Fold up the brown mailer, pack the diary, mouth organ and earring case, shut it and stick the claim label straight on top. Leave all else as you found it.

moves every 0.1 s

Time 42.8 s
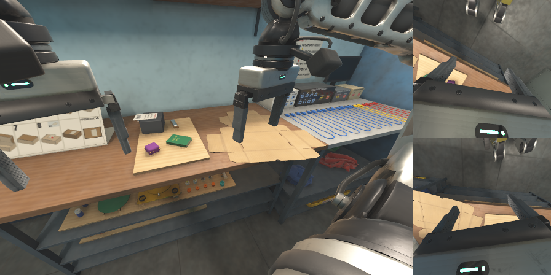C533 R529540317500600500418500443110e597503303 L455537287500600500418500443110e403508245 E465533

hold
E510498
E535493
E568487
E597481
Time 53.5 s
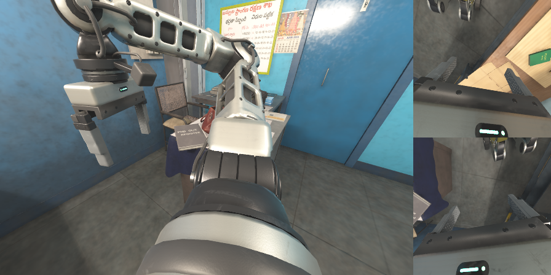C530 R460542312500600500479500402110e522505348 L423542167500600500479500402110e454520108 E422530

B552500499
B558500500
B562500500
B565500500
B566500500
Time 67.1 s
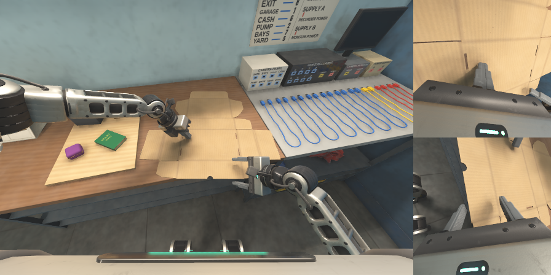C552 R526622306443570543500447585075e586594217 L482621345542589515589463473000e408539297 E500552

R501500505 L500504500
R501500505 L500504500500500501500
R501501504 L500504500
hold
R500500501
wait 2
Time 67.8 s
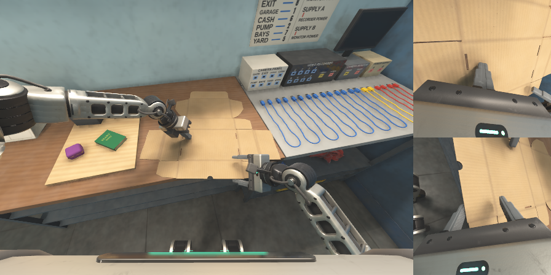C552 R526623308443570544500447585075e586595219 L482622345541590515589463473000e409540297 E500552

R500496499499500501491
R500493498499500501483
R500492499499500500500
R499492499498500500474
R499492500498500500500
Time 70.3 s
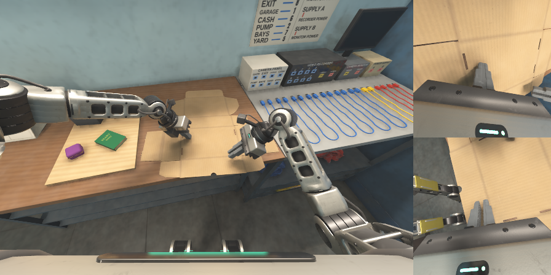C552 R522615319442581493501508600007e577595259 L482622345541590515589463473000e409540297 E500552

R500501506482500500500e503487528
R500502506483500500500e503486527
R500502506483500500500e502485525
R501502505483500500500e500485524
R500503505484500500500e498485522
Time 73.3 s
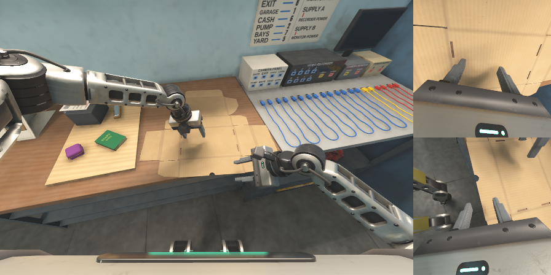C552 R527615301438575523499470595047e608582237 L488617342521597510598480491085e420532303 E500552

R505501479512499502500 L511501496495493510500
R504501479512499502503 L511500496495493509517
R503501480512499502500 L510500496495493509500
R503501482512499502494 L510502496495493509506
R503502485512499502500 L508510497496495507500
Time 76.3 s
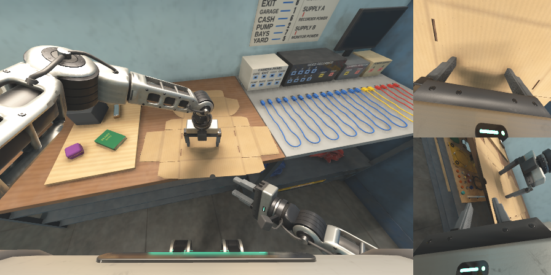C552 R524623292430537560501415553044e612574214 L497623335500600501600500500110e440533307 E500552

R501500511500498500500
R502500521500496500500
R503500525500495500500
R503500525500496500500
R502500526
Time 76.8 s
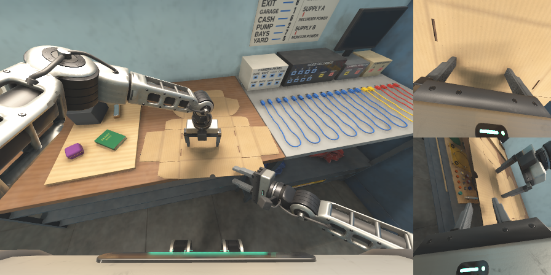C552 R525623304426537556497415552044e616572230 L497623335500600501600500500110e440533307 E500552

R501500525499499500500
R500497515
R499493505
R499491502
R499491503
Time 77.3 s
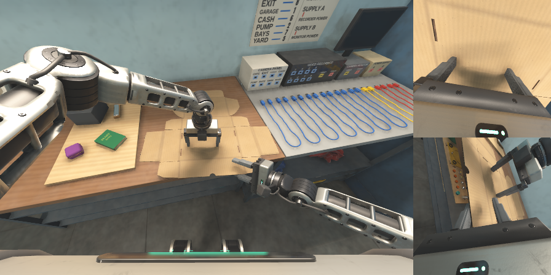C552 R525620310425538555497415553045e617571237 L496623336500600501600500500110e440533307 E500552

R499491504
R498490505
R498490506
R498490506
R499490506
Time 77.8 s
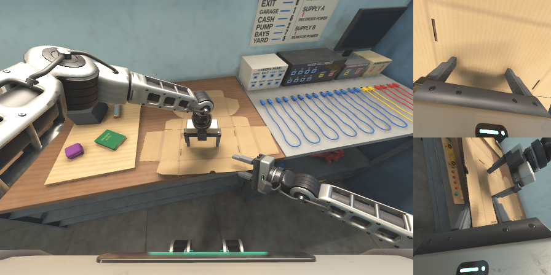C552 R525616311425538555496416554045e617570237 L496623336500600501600500500110e440533307 E500552

R499490507
hold
hold
hold
R499497504497500500493
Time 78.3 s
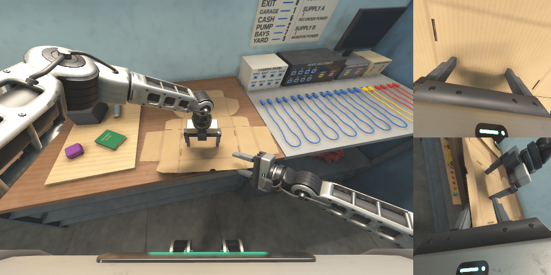C552 R525614312425538554496416554043e618570237 L497623336500600501600500500110e440533307 E500552

R499497506493500500487
R499497507488500500500
R499497507484500499493e499497514
R500497508483500499500
R499497508482500499494
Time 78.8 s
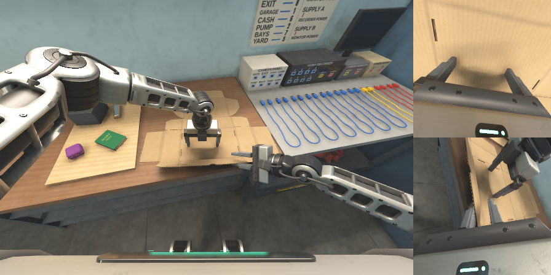C552 R525613314426553542495434575021e618568244 L497624336500600501600500500110e440533307 E500552

R499498508482501499500
R499498508482501499493
R500498507482500499500
R500498508483500499500
R500499509482501499500
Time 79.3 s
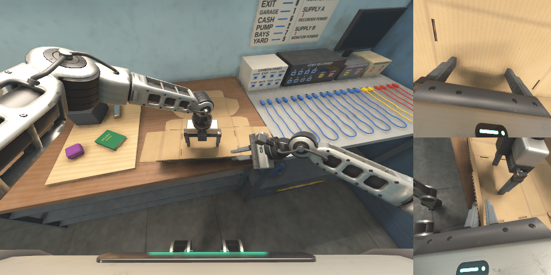C552 R524612316427565523494460592015e615569254 L497623336500600501600500500110e440533307 E500552

R499499509482500499500
R499499510482500499500
R499500511482500499500
R500501511482500499500
R500501510482501498500
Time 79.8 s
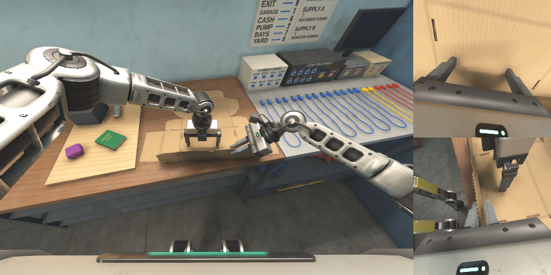C552 R524612321429570497493497600015e609571265 L497623336500600501600500500110e440533307 E500552

R500502510482501498500
R500502510482500499500
R500503510482500499500
R500503510481500499500
R500504509481500499500
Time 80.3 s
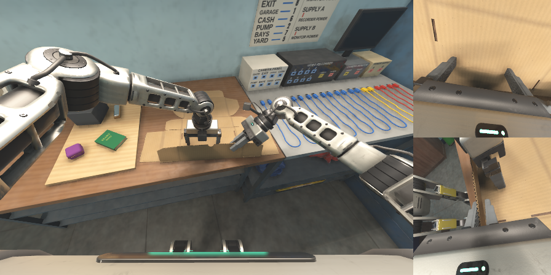C552 R524613325431566472493532594015e599571277 L497623336500600501600500500110e440533307 E500552

R500505508482501499500
R500505507484501498500
R500505507486500498500
R500505506489500499500
R500503504492500500509
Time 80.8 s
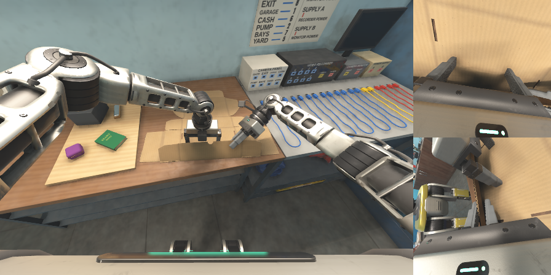C552 R524614328432558456495556583015e588570286 L497623336500600501600500500110e440533307 E500552

R500500499501500500500
R500496494510500500519
R501496493514500501500
R501497494515501501510
R501498495515501501500
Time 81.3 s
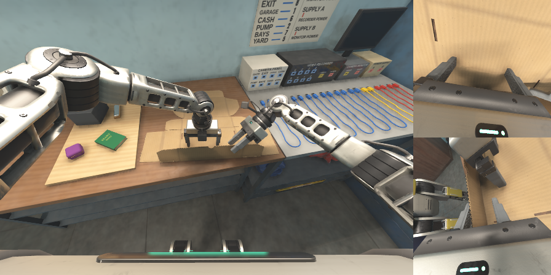C552 R524613325431566469495538592044e595571280 L497623336500600501600500500110e440533307 E500552

R501498495515500501508
R501499494516500501500
R501499494516500502504
R500499494515500502500
R500500494514500501500
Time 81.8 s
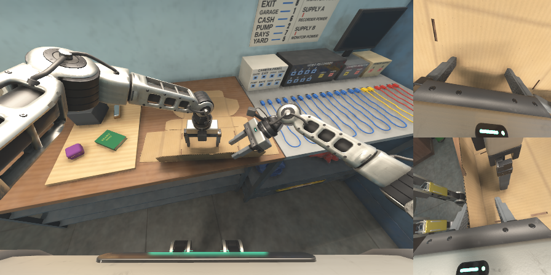C552 R524612321429570490494508599056e605571270 L497623336500600501600500500110e440533307 E500552

R500500497509499500500
hold
hold
hold
R500501500499501500540
R500501500499501500540
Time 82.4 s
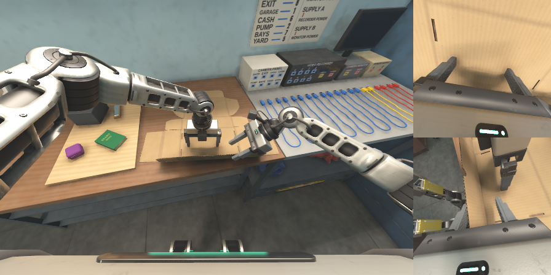C552 R524612321430571493494503600074e607570268 L497623335500600501600500500110e440533307 E500552

R501501501500500500526
R501500501
hold
hold
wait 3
R499501500 L500508496
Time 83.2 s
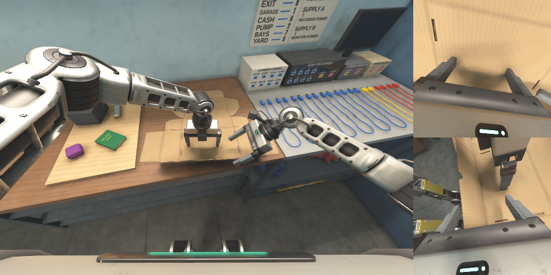C552 R524612321430571493494503600100e607570268 L497623335500600501600500500110e440533307 E500552

R499501498 L499508494 B502500498
R498501496 L498508491 B505500495
R498500494500499500500 L498508489499500500500 B507500493
R497500492 L498508487 B509500492
R496501491500499501500 L498508486499500500500 B511500490
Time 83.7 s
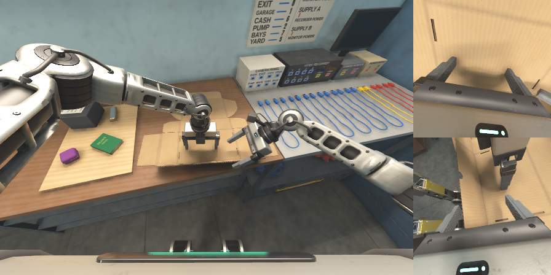C552 R523612318430571493493503600100e608570267 L495623332500600501600500501110e438532307 E500552

R495501490499498501500 L496508485499499500500 B512500488
R495501488499498500500 L495508484 B513500487
R494501487500498500500 L494508483500499500500 B514499487
R493501488500497500500 L494508482499498500500 B515499486
R492500488500497500500 L493508482499498500500 B515500486
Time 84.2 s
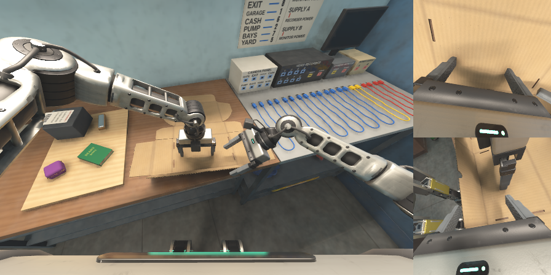C552 R519612310430570489488503599100e608571265 L491623323500600500600500505110e432530305 E500552

R491500488500498500500 L492508483500498500500 B515500486
R491500488500498500500 L491508483500498500500 B515500487
R492500489500497500500 L492508485499498500500 B514500487
R492501490499497500500 L492508486499498500500 B512500488
R493501491499498500500 L492508488500498500500 B510500490
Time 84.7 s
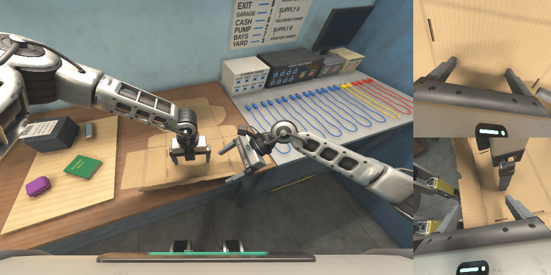C552 R514612304430570486484504599100e607572265 L486623315500600500599500510110e427528305 E500552

R494500493500498500500 L493508490 B508500492
R495500495500498500500 L493508492500499500500 B507500494
R495500497500498500500 L493508494500499500500 B505500496
R496500499500498500500 L493508497499499500500
R497500500 L493508499
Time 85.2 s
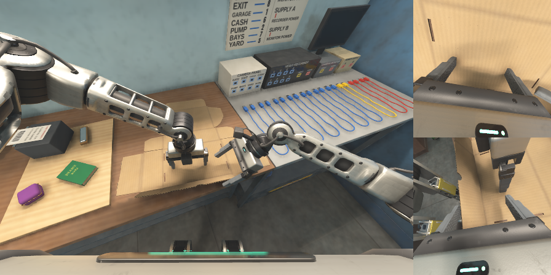C552 R512612302431570484480503598100e606573266 L484623312500600500599500512109e425528305 E500552

R498501501 L493508499500498501500
R498501501
hold
hold
R500501497505500501492 L498482500500501499490
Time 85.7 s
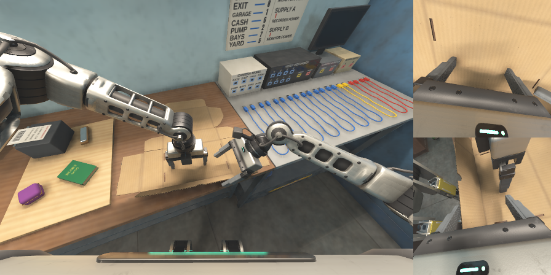C552 R511612302431570485480502598099e605573266 L483623312499600500599501513110e424527305 E500552

R501501494511499502475 L495464500500502497484
R502501493514499503500 L490464501502504491500
R502501493515500503483 L481476501503507487496
R501501494516500503500 L477481502503508485500
R501502494516500503481 L477483502503508485495
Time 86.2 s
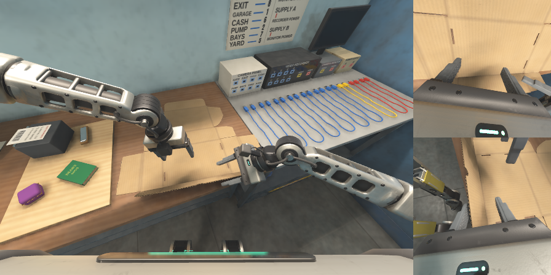C552 R512612298427568504480474594043e612572257 L475607312521598503598479501085e404520295 E500552

R501503494515500504500 L478484501503509485500
R501503494515500504487 L477483502504509485495e459502461
R501503494513500503500 L476483501503509485500
R501502495511500502492 L477484500503509485495
R501502497509500502500 L477484502503509485500
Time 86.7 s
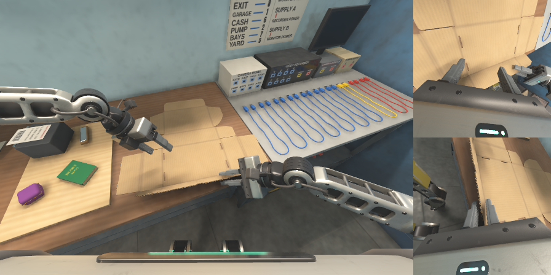C552 R513613295424562519482452586018e616570248 L463598313546589504588455485075e382523273 E500552

R501502498507500501491 L477485502503509485495
L478487503503509485500
R500501500501500501493 L478490504503509485495
L479494506503509485500
L480497508503509485496
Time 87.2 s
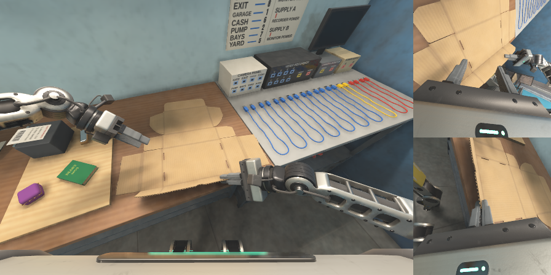C552 R513614295423559523483445582003e617570246 L449592315572570498565432467061e375529259 E500552

L481500510503509485500
R500502499500500500500 L481503511503509485495
R500502498503500501500 L481505512504509485500
R501503497506500501500 L481505512504509485495
R501504496509500502500 L480504512503509485500
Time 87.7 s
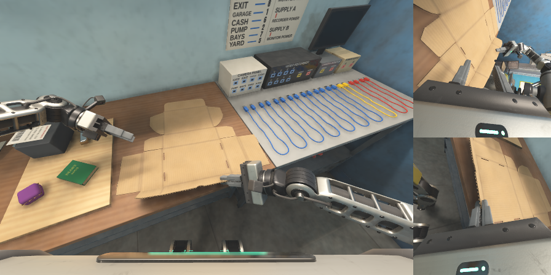C552 R513614294422556528484439577003e617570244 L438593321588546488536419454051e377535264 E500552

R501504495512500503500 L480504512503509485495
R501505495513500503500 L481504512504509485500
R501505495514500503500 L482505510503508486500
R500505495514500503500 L489503506502504491500
R500505496514500503500
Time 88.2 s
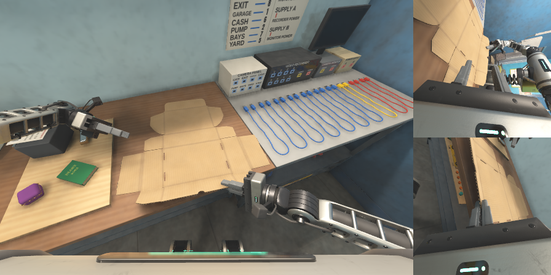C552 R514617291419541542488419557003e617571234 L430595326594526478511416447046e386545276 E500552

R500506496515499503500
R500506497515499503500
R500506497514500503500e496504494
R500506497512500503500
R500505498510500502500
